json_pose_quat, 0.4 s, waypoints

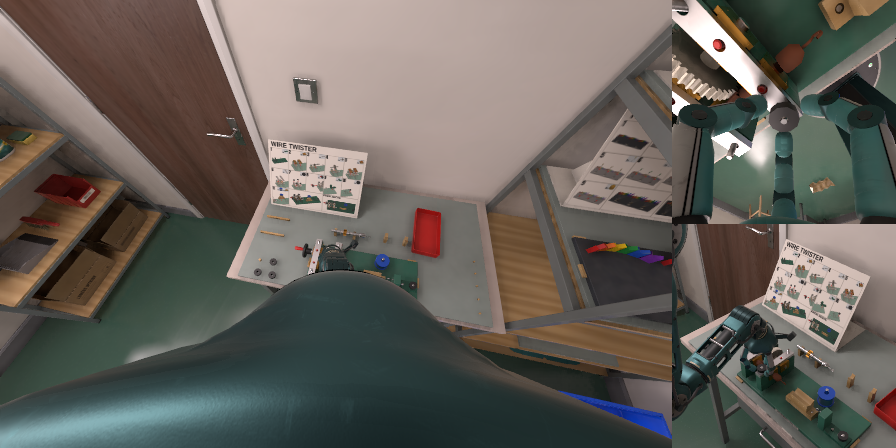R 346 31 124, 0 0 -100, -97 -23 0, 37, tips 0 -27 152, 23 13 152, -23 13 152. Base. Camera 97 4 912, 50 3 -87, 7 -100 0
{"arm": {"position": [0.346, 0.031, 0.124], "rotation": [0.001, 0.784, -0.621, -0.001], "gripper": 0.037, "thumb": [0.000, -0.027, 0.152], "index": [0.023, 0.013, 0.152], "middle": [-0.023, 0.013, 0.152]}, "base": [0.000, 0.000, 0.000]}

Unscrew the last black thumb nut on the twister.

{"arm": {"rotation": [0.001, 0.784, -0.620, -0.001], "gripper": 0.025, "thumb": [0.000, -0.020, 0.152], "index": [0.018, 0.010, 0.153], "middle": [-0.018, 0.011, 0.152]}}
